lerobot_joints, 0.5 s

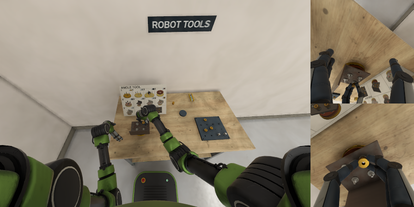R joints -31 20 78 27 -68 136, 538 108 76, 0 0 -100, -32 -95 0, 16, tips 0 -16 145, 12 18 146, -12 16 145. L joints 20 -13 119 5 -64 -165, 446 307 97, 13 -22 -97, 86 50 0, 126, tips 0 75 145, 12 -74 147, -12 -74 147. Torso joints 707. Base. Head 0 52. Camera 108 1 887, 62 0 -78, 0 -100 0
{"right_j1.pos": -31.1, "right_j2.pos": 19.8, "right_j3.pos": 78.3, "right_j4.pos": 26.6, "right_j5.pos": -67.9, "right_j6.pos": 136.2, "right_grip.pos": 13, "right_thumb_x.pos": 0.0, "right_thumb_y.pos": -16.0, "right_thumb_z.pos": 145.2, "right_index_x.pos": 11.5, "right_index_y.pos": 17.6, "right_index_z.pos": 145.6, "right_middle_x.pos": -11.5, "right_middle_y.pos": 16.3, "right_middle_z.pos": 145.3, "left_j1.pos": 19.9, "left_j2.pos": -13.0, "left_j3.pos": 119.0, "left_j4.pos": 5.1, "left_j5.pos": -63.8, "left_j6.pos": -164.6, "left_grip.pos": 100, "left_thumb_x.pos": 0.0, "left_thumb_y.pos": 75.2, "left_thumb_z.pos": 145.4, "left_index_x.pos": 11.5, "left_index_y.pos": -74.1, "left_index_z.pos": 146.5, "left_middle_x.pos": -11.5, "left_middle_y.pos": -74.1, "left_middle_z.pos": 146.5, "t1.pos": 707.5, "forward.pos": 0.0, "left.pos": 0.0, "turn_left.pos": 0.0, "pan.pos": 0.0, "tilt.pos": 51.6}

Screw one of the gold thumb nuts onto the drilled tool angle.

{"right_j1.pos": -33.5, "right_j2.pos": 17.7, "right_j3.pos": 80.8, "right_j4.pos": 12.2, "right_j5.pos": -60.2, "right_j6.pos": 160.6, "right_grip.pos": 1, "right_thumb_x.pos": 0.0, "right_thumb_y.pos": -5.6, "right_thumb_z.pos": 141.7, "right_index_x.pos": 11.5, "right_index_y.pos": 7.5, "right_index_z.pos": 142.3, "right_middle_x.pos": -11.5, "right_middle_y.pos": 7.4, "right_middle_z.pos": 142.5, "left_j1.pos": 19.9, "left_j2.pos": -13.0, "left_j3.pos": 119.0, "left_j4.pos": 5.1, "left_j5.pos": -63.8, "left_j6.pos": -164.6, "left_grip.pos": 100, "left_thumb_x.pos": 0.0, "left_thumb_y.pos": 75.2, "left_thumb_z.pos": 145.4, "left_index_x.pos": 11.5, "left_index_y.pos": -74.1, "left_index_z.pos": 146.5, "left_middle_x.pos": -11.5, "left_middle_y.pos": -74.1, "left_middle_z.pos": 146.5, "t1.pos": 707.4, "forward.pos": 0.0, "left.pos": 0.0, "turn_left.pos": 0.0, "pan.pos": 0.0, "tilt.pos": 51.6}
